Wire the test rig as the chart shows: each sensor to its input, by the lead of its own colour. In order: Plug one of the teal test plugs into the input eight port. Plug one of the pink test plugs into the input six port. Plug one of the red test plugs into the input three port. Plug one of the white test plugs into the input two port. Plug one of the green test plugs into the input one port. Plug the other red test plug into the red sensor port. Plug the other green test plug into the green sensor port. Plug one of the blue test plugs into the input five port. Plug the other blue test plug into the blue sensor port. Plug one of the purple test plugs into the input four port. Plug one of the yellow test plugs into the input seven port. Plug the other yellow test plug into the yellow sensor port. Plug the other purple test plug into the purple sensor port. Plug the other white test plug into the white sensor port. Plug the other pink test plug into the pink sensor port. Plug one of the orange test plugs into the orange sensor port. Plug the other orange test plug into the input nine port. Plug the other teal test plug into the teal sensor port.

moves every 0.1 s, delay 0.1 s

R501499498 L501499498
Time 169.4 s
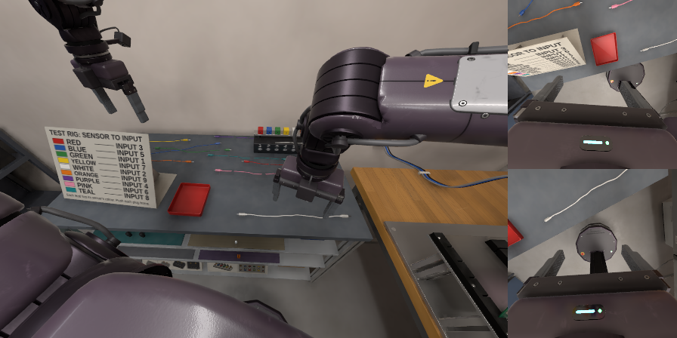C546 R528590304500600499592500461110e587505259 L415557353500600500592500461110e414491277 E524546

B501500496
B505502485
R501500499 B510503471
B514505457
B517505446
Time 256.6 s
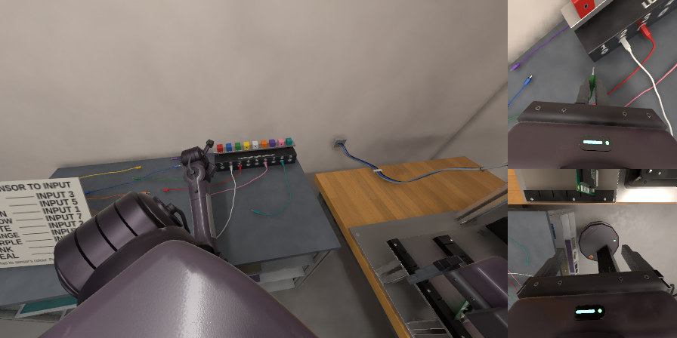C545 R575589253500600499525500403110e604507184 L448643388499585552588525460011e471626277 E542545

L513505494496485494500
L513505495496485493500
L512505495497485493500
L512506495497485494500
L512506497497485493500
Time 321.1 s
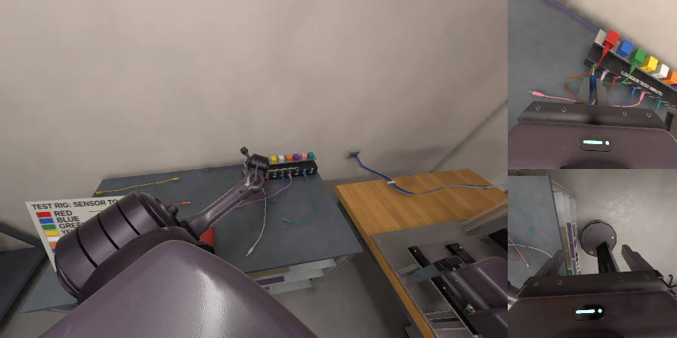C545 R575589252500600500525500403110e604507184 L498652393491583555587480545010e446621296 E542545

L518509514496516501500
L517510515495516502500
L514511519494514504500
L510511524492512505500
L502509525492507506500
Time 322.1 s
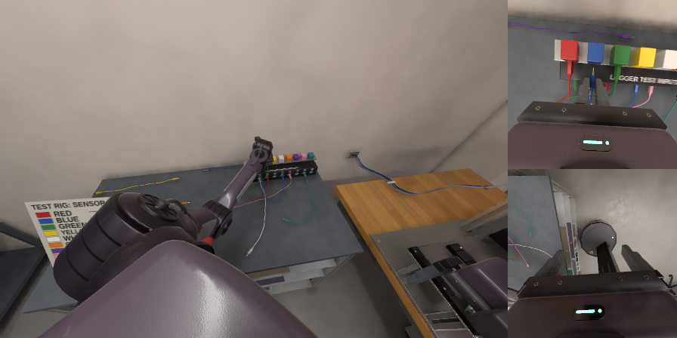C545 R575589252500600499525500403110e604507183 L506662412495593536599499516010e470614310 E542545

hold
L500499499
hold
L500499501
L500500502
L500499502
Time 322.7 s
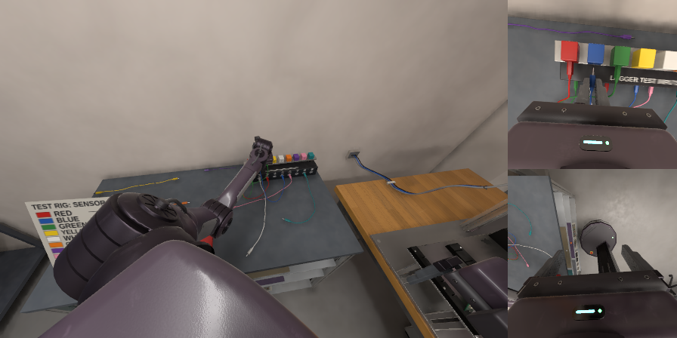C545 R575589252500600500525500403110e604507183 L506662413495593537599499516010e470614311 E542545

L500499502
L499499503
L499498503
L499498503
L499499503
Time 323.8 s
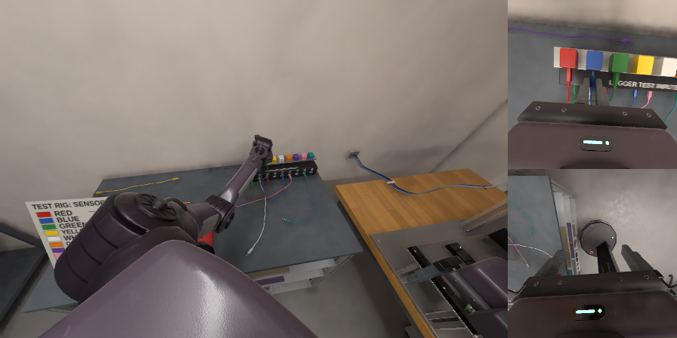C545 R575589252500600500525500403110e604507184 L506662416495593536599499516010e472612314 E542545

L499499507
L498499508
L498499510
L498499509
L498499507
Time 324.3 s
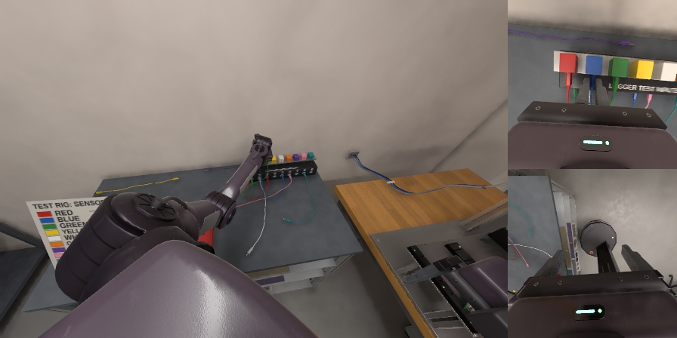C545 R575589253499600500525500403110e604507185 L506662419494593536599500516010e473610317 E542545

hold
hold
L499499505
L500499503
L500499501
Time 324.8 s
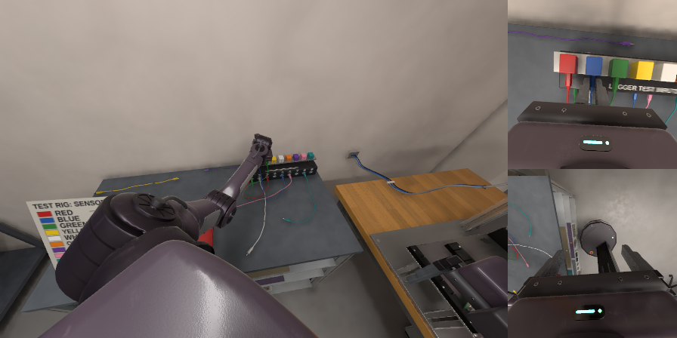C545 R575589253499600500525500403110e604507185 L506662419494593535599500516010e473609317 E542545

L500499499
L500499498
hold
hold
L500499498500500500519
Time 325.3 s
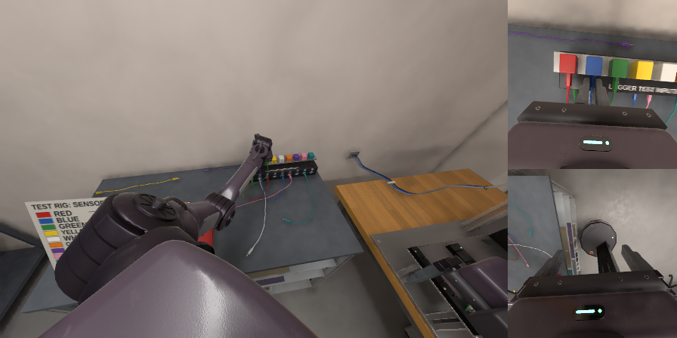C545 R575589252500600499525500403110e604507184 L506662418494593537599499516010e472611314 E542545

hold
hold
hold
hold
hold
hold
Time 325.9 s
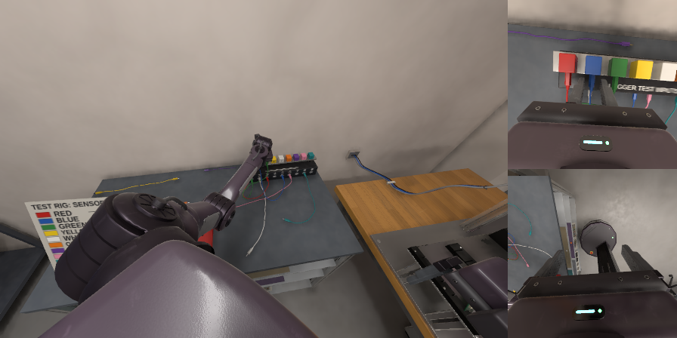C545 R575589252500600500525500403110e604507183 L506662418494593537599500516029e472611314 E542545

hold
L499494498501500500500
L499488497502500500500
L498478497503499500500
L496471497504498500506
L488470496504493499500
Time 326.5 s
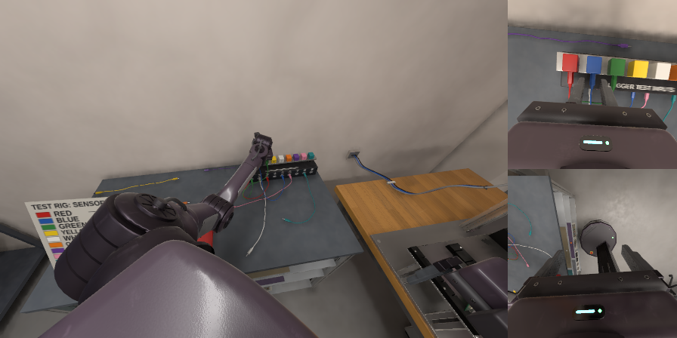C545 R575589252500600499525500403110e604507183 L506657417494592539599499517029e470612313 E542545

L478476495503487497512
L473482497502484496500
L472488499501484496505
L473491499501484496500
L472492498502484496506
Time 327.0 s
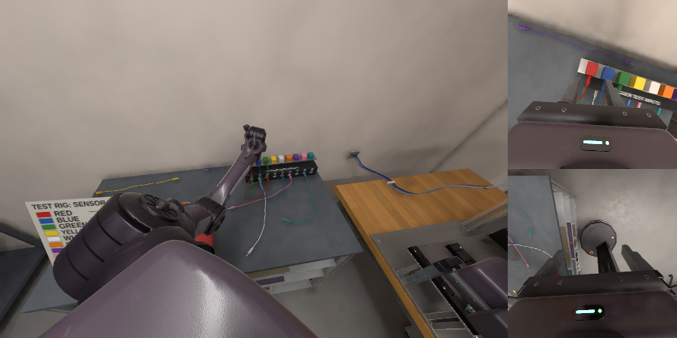C545 R575589252500600500525500403110e604507184 L495645416490590542592493538046e464613312 E542545

L472490499502484496500
L472490498502484496505
L471489499502483497500
L471490500501483499506
L470491501500484499500
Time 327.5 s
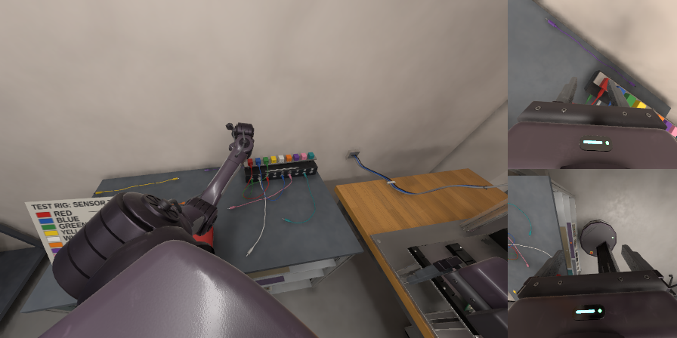C545 R575589252500600499525500403110e604507184 L479641416483590541575484564057e457613312 E542545

L469491501500484499507
L468491501499483500500
L468492501498483500506
L469492501498484500500
L469491501498484501506
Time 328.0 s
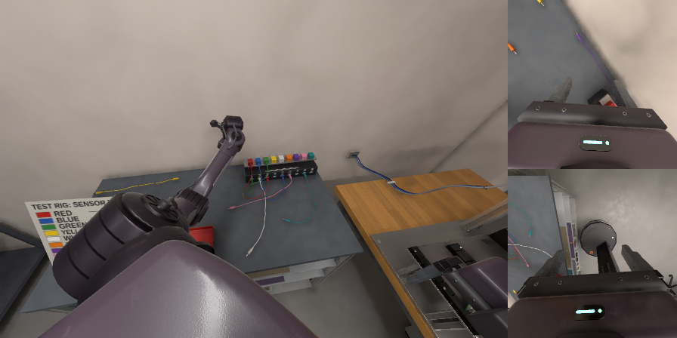C545 R575589252500600499525500403110e604507184 L462636417473590533551485585076e451608317 E542545

L469491500497484501500
L470490501496484501506
L470490502495484500500
L469491502496484500507
L469492502496484500500
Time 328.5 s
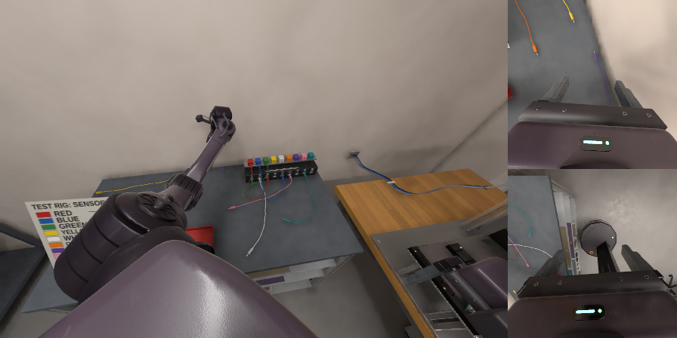C545 R575589252500600499525500403110e604507183 L445632418464592516522491597088e447600325 E542545

L470492501496485500504
L474492500496486499500
L479493499497489499500
L486495499498493500500
L491497499499496500500
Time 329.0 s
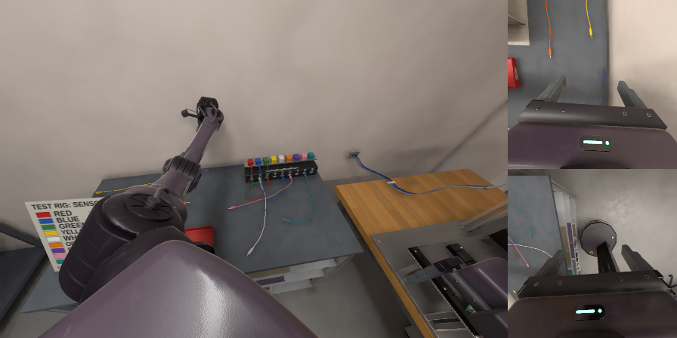C545 R575589252500600499525500403110e604507183 L430629419463593499495499600099e447589332 E542545

L496498498500498500500
L499498498501499500504
hold
hold
hold
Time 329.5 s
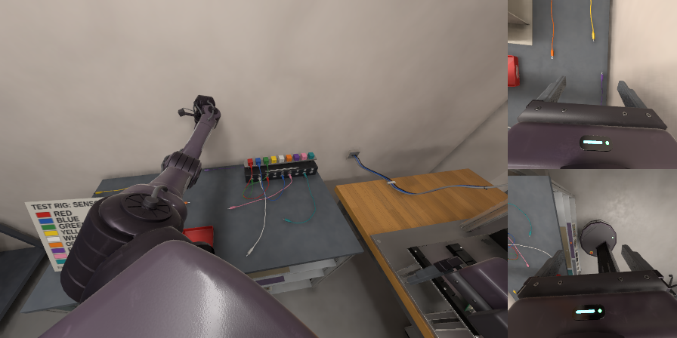C545 R575589252500600499525500403110e604507183 L428628420463593497491500600099e448587333 E542545

L501499498500500500504
L501499498500500500497
L500498498
hold
hold
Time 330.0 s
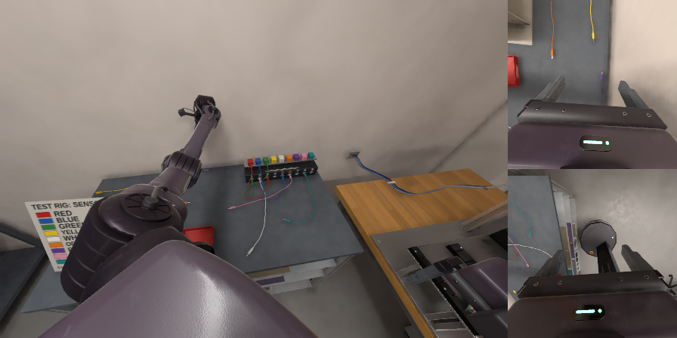C545 R575589252500600499525500403110e604507183 L428628420463593497491500600101e448587333 E542545

hold
hold
hold
L501499497
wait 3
R500501498 L500499498
R500505498e500505503 L500503498e501505500
R500510498e500511503 L500510498e501511500
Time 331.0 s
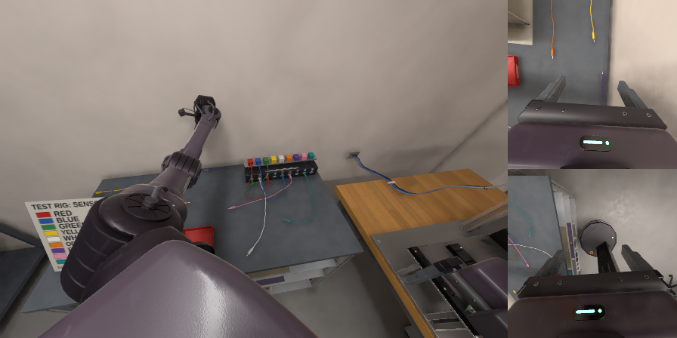C545 R575589252500600499525500403110e604507183 L428628420463593497491500600100e448587333 E542545

R500515498e500516502 L500515497e502516501
R500520499e500519503 L500519498e503518501
R500525499e501522504 L500524498e503520501
R500525498e501522504 L500523498e503520501
R500521498e500521502 L501520498e502519501
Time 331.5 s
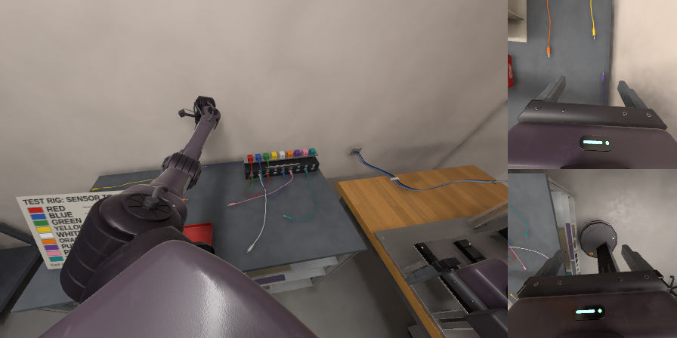C545 R575590252500600499525500403110e605507184 L428630420463593497491500600100e448588333 E542545

R500520498e500521502 L500520498e502519501
R500521498e500521503 L500520497e502519501
R500519498e500520502 L500518498e502518501
R500519498e500519502 L500518498e502518501
R500519499e500519502 L500518498e502518502
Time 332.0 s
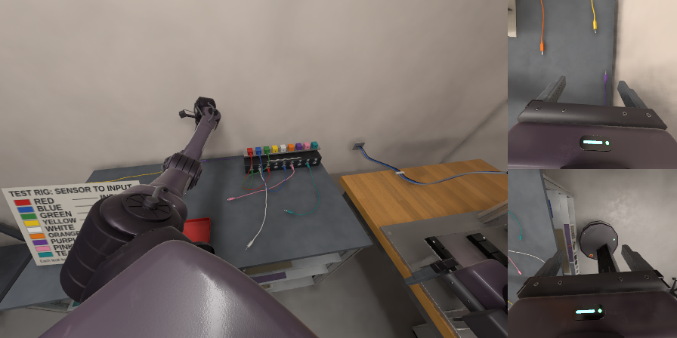C545 R575590252500600499525500403110e605507184 L428630420463593497491500600100e448588333 E542545

R500519498e500520503 L500518498e502519502
R500519498e500520502 L500518498e502519501
R500520498e500520502 L500519498e502519501
R500520498e500520503 L500519498e502519501
R500519499e500520503 L500518498e502518501
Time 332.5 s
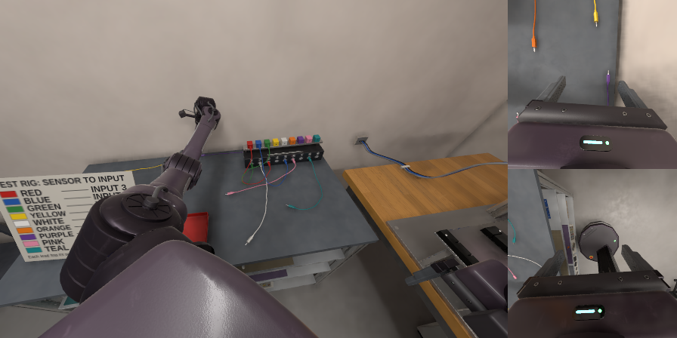C545 R575590252500600499525500403110e605507184 L428630420463593497491500600100e448588333 E542545

R500520499e500519503 L500519498e502518501
R500519498e500519502 L500518498e502518501
R499519498e500519502 L500518498e502518501
R499516498e499518501 L500515498e502517502
R500511498e498516500 L500510498e501515502
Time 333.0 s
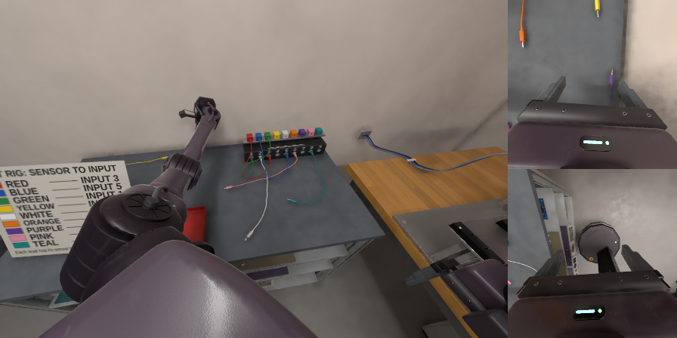C545 R575590252500600499525500403110e605508184 L428630420463593497491500600100e448589333 E542545

R501505499e499509501 L500504498e501509502
hold
hold
R500501498
hold
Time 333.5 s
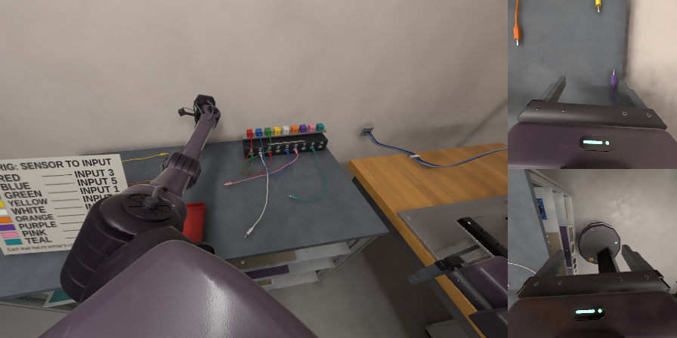C545 R575588252500600500525500403110e604507183 L428628420463593497491500600100e447587333 E542545

hold
L500500499
L500501500
L500504501
L499507503500499501500
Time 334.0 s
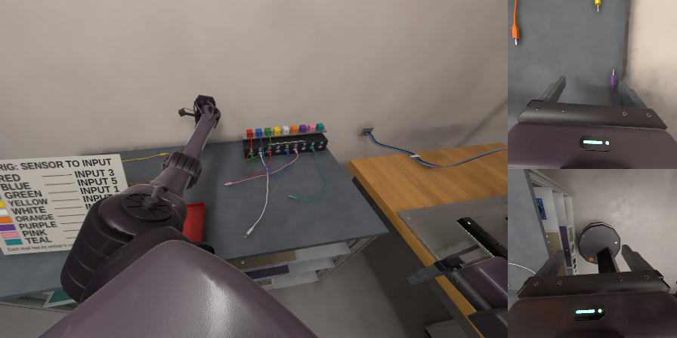C545 R575589252500600499525500403110e604507183 L428629420463593497491500600100e448587334 E542545

L499510504
L499512505500499500500
L499513504500498500500
L499513503
L500513501
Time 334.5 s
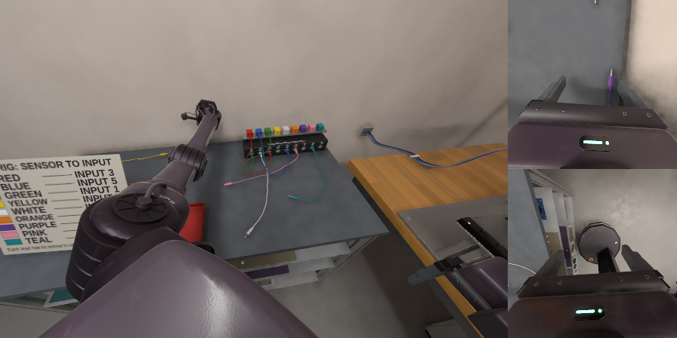C545 R575589252500600499525500403110e604507183 L427636423462593495488500599100e452582337 E542545

L501512498
L501508497
L500504497
L500501498
hold
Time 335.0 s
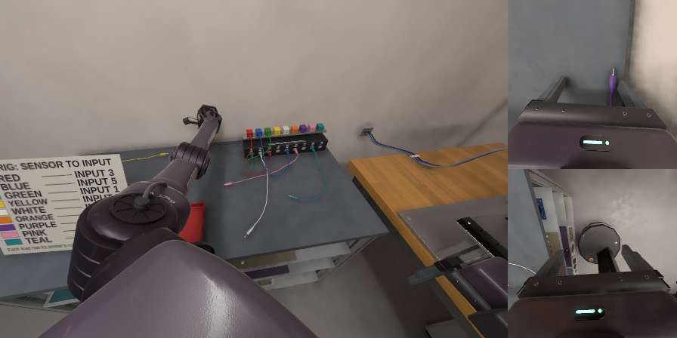C545 R575589252500600499525500403110e604507183 L427641424462593495488500599100e454581337 E542545

hold
L500499497500500500460
L500499497500500500460
L500499497501500500460
hold
L500498498500500500500
L500499498500500500460
